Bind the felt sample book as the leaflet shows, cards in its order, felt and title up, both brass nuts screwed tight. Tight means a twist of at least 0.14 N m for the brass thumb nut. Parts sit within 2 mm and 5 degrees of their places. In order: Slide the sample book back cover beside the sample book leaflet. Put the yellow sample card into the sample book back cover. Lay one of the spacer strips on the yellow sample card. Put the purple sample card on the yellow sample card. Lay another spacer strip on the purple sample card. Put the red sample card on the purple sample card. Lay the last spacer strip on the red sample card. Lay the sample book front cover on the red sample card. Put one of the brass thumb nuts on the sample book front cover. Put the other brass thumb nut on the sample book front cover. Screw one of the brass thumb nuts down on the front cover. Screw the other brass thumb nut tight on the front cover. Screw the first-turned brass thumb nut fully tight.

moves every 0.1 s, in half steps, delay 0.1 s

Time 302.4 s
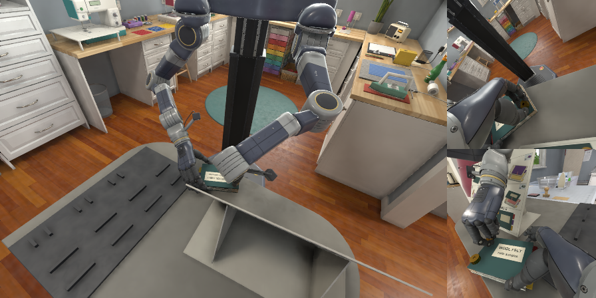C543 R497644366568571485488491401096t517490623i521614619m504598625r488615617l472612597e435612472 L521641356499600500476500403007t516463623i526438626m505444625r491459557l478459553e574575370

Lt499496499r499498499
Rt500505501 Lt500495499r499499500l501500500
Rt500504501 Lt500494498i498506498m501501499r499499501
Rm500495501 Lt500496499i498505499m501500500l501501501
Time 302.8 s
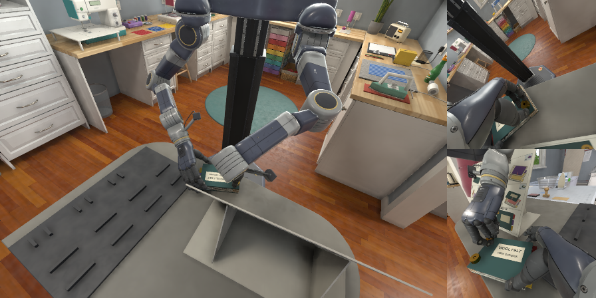C543 R497644366568572485488491401096t517491623i521614619m504599625r488615617l472612597e435612472 L521641356500600500475500403009t516465624i526438626m505443624r490458557l477459552e573575370

Rt500505501 L504502503t499503500i498500499m501494501r500501504l501501503
Rt500504501 Lt499511500i499494499m501487501r500502507l501501505
Lt501513500i498491499m500486500r500502507
L500500502498476500500m500491500r500501505l501501504
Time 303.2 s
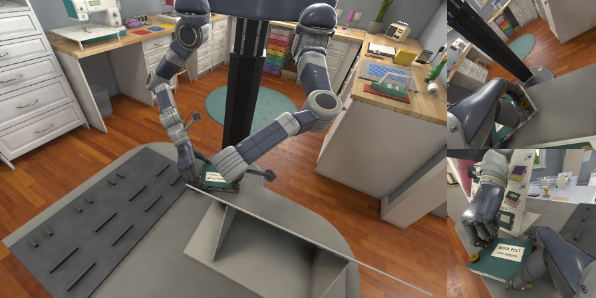C543 R497644366568572485488491401096t517490623i521614619m504599625r488615617l472612597e435612472 L522642356500600500475500403025t515473624i524433625m506432625r490460564l478460557e574576370

L500498502498436500500i499495500
L500500502500406500500e582528507
L502500500500398502500l501500501e597530516
Rt500505501 L500500500500398502500e601534525
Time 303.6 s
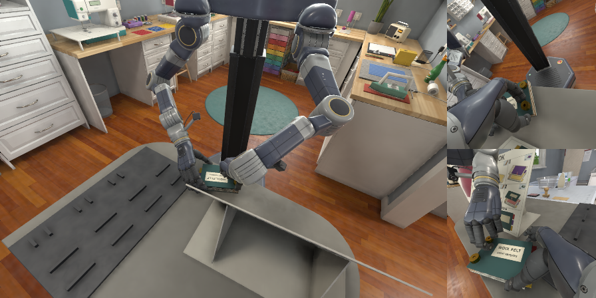C543 R497644366568572485488491401096t517490623i521614619m503600625r488615617l472612597e435612472 L521642356501600500526500403033t515477624i523429625m506429625r490460566l478461559e584579370

L500500500500396502500e599538535
L500500500500396500500e595536544
L500500500500396500500e586532549
L500500500500400502500e574526549
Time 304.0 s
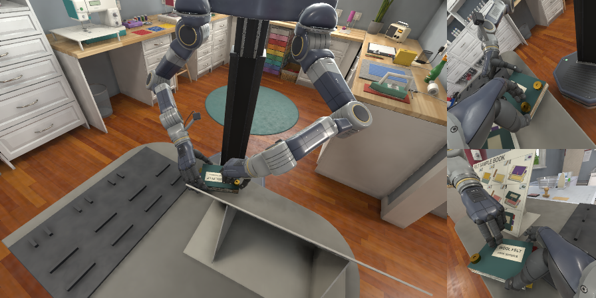C543 R497644366568572485488491401096t517490623i521614619m503600625r488615617l472612597e435612472 L521642355501600500591499458034t515478624i523429625m506429625r490460566l478461560e609588380

Rm500495501 L502500500498404502500
Rt499504501 L502500500500408500500
L500500502500412500500
L500500502500412500500
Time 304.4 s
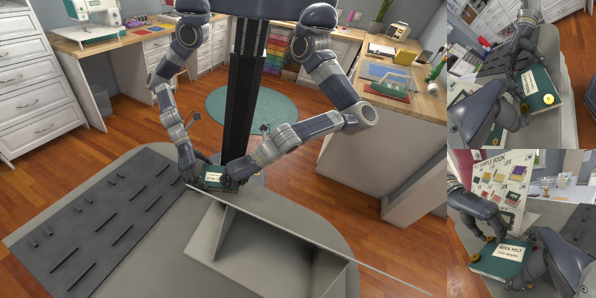C543 R497644366568572485488491401096t517490623i521614619m503601626r488615617l472612597e435612472 L522642355500600500597500525034t515478624i523429625m506429625r490460566l478461560e619592388

L500500500500410500500
L502498498500408500500
Rt500504501 L502498498498402498500
L502500498498398498500
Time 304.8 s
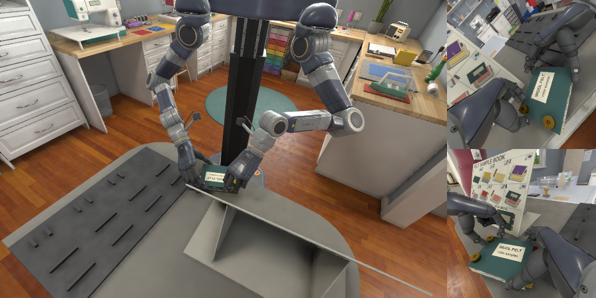C543 R497644366568572486488491401096t517491623i521614619m503599626r488615617l472612597e435612472 L522641355499600501566500575034t515478624i523429625m506429625r490460566l479461560e616601394

L500500500500396498500e413542500
L502502500500396498500e403524486
Rt499504501 L504502501498396498500e399512483
Rt499505501m500496501 L504502503498412498500e411504485
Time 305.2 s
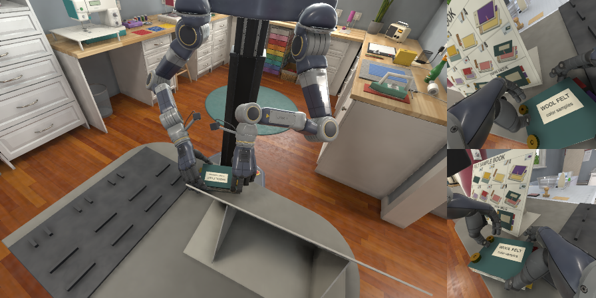C543 R497644366568572485488491401096t517490623i521614619m503599626r488615617l472612597e435612472 L522641355499600500495500600034t515478624i523429625m506429625r490460566l479461560e599610395

L501502504500450498500
hold
Rm500496500
hold
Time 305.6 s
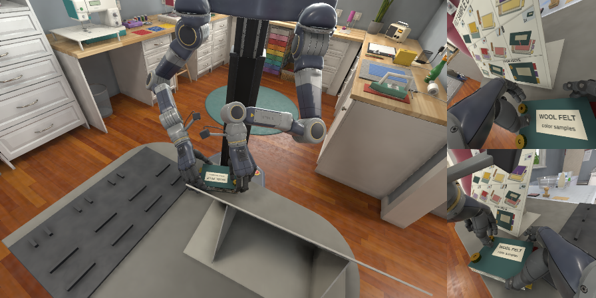C543 R497644366568572486488491401096t517492623i521614619m503598627r488615617l472612597e435612472 L522642355499600500464500593034t515478624i523429625m506429625r490460566l479461560e587611393

Rt500503500
Rt500503501m500496501
Rt500504501 L502498502
Rt500507502
Rt500506501
Rm500496500
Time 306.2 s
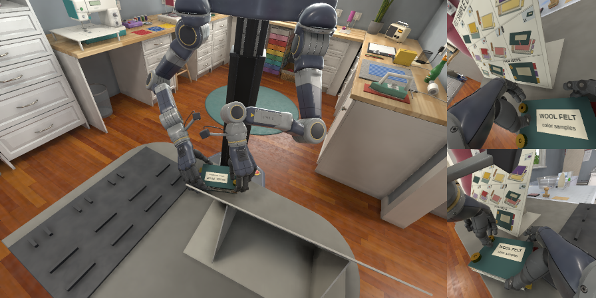C543 R497644366568572486488491401096t518492624i521614619m502597628r488615617l472612597e435612472 L522642355500600500464500593034t515478624i523429625m506429625r490460566l479461560e587611393

hold
Rt499503501 Lt500496500i500504500m500505500
Rt499505501 L504500501t500489500i500511500m500512500
Rt498505501 L506500501i500511500m500512500
L504500503t500491500i500505500m500505500
Rt498505501 L502502502500510500500t500501500
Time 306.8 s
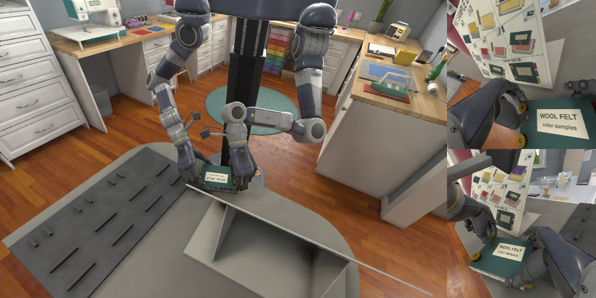C543 R497644366568572486488491401096t518494624i521614619m502597627r487615617l472612597e435612472 L522642355500600500464500593016t516470624i523439625m506439626r490460566l479461560e588611393

L502502500500546500500t500497498i500500499m500502498r500500499l501500499
L502502500500584500500t500490497i499506499m500507498r500500497l501500497e581496513
L502500502500600500500t500487497i499507499m500507498e597484512
L502500502500604500500r500500497l501500497e596472510
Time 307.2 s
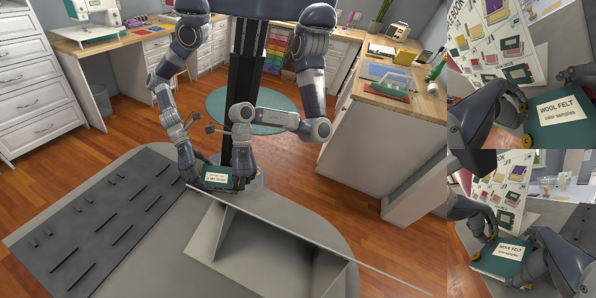C543 R497644366569571486488491401096t518494624i521614619m502597627r487615617l472612597e435612472 L522642355500600500496500600013t517468623i523440625m506441624r490460565l479461559e596611395

Rt498505500 L502500502500604500500i500505498m500505498r500500497e589460501
L501500504500604500500t498490497m500506498r500500497l501499498e578444486
Rt498506500 L502502502500600500500r500500497l500500498e562432471
Rt499508500 L502502502502596502500t498491497i499504499r500500497l500500498e542430463
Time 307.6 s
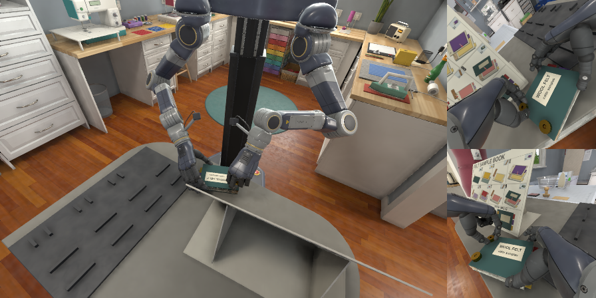C543 R497644366568572486488492401095t517495623i521614619m502597627r487615617l472612597e435612472 L522642356501600500574499568008t518465624i524443624m507442625r490460561l479460555e618598393

Rt499511501 L502500502502590502500l500500498e519440463
Rt500513501 L502500500502588502500e496456467
Rt500513501 L500500502500590502500r499499498l500499498
L500500502500592502500
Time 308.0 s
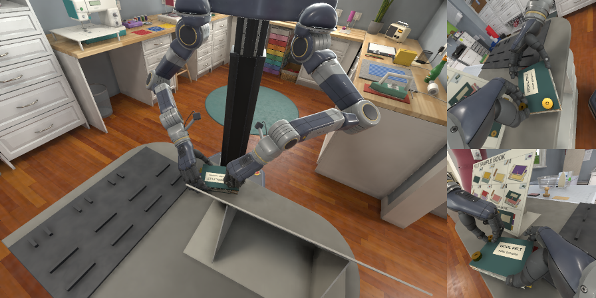C543 R497644366568572486488492401094t518497624i521614619m501599627r487615617l472612597e435612472 L522642356501600500599499515008t518466624i523443624m507442625r491460558l479460553e619590387

Rt500513501 L499500504502596500500
L499500504502600500500t499490497r500498499l500499499
L499500504502604500500e414472451
L499500504500604500500e403464453
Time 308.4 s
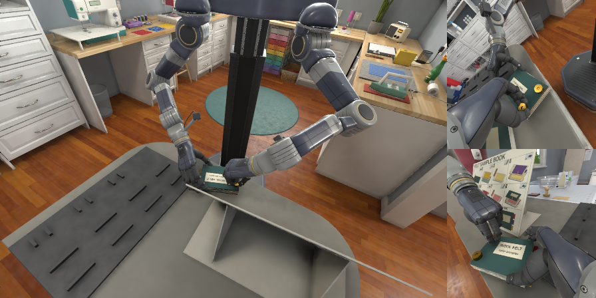C543 R497644366568572486489492401093t518499624i521614619m501600627r487615617l472612597e435612472 L522642356500600500579500439008t518466624i523444624m507443624r490458556l478459552e603584376

L499500504500604500500e397464462
L499500504500604500500e393466474
L499500504500604498500e393468484
L499500504500600498500e404470492
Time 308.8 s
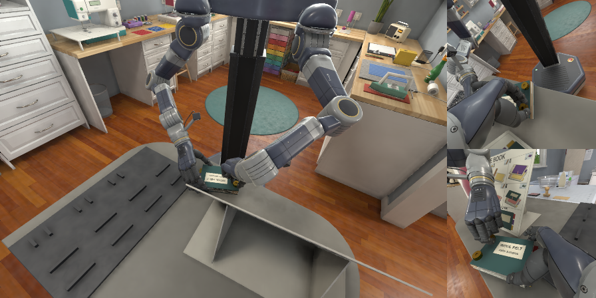C543 R497644366568572486489492401093t518499624i521614619m501600627r487615617l472612597e435612472 L522642355499600499514500401008t519466624i523444624m507444624r490458556l478459551e582577369

L499498504500566498500e439482499
Lt495489497r500499500e473494501
L501500504500504500500
L501500504
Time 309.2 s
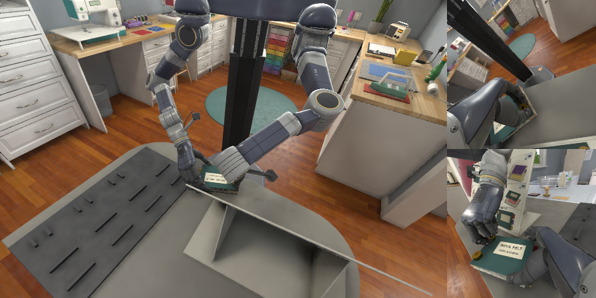C543 R497644366568572486489492401093t518499624i521614619m501600627r487615617l472612597e435612472 L522642355500600500476500403008t520467624i523444624m507444624r490457556l478459551e574575369

Lt496491497i500502499m500502499
L499498506t499497499i500501500m500501500
L499496506500496500500t500501500i500499500m500499500
L499498506500462500500t500502500i500498500m500498500
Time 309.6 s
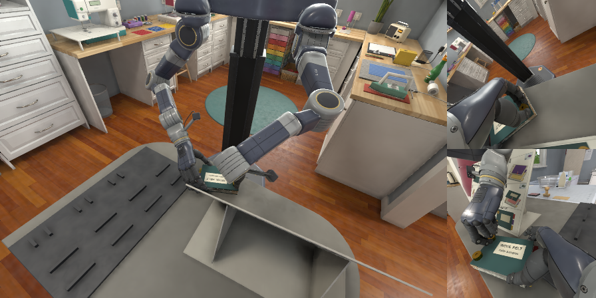C543 R497644366568572486489492401093t518499624i521614619m501600627r487615617l472612597e435612472 L522641356500600500476500403008t520467624i523444624m507444625r490457556l478459551e575575369

L499500504500420500500t500502500i500496500m500496500
L502498502500400500500t500502499i500496500m500495500e590528511
R502498500500502502500 L502498502500396500500t498508499i500489500m500488500r500500503l500501503e600526519
L500498502500394500500t496509500i500490501r500502506e603532528
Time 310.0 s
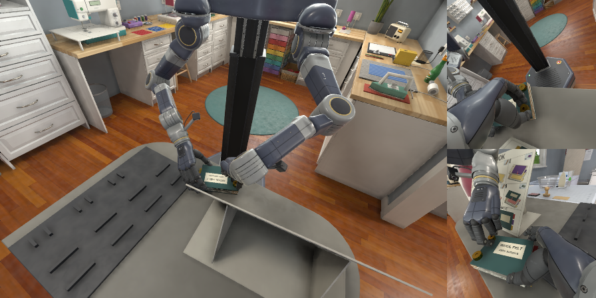C543 R497644366568572486489492401092t518500624i521614619m501601627r487615617l472612597e435612472 L522641356500600500533500406018t520472624i523439624m507439625r490457556l478459551e592580372

L500500500500394500500t495508500i500492501m500492501r500501504l501503504e601534537
L500500500500396500500t497501501r500502505l501501505e593530546
L502498500500396502500t499498500r500501504e584524549
L502498502498402502500i500499500r500502503
